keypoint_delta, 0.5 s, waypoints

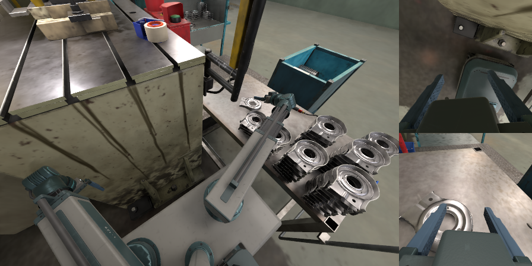R 414 580 725, -14 54 83, 98 -2 17, 68. L -507 689 127, 9 99 -6, 58 0 82, 80. Camera 1428, 0 81 59, 100 0 0

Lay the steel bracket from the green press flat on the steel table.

R503481489494461518494462519 L500500500
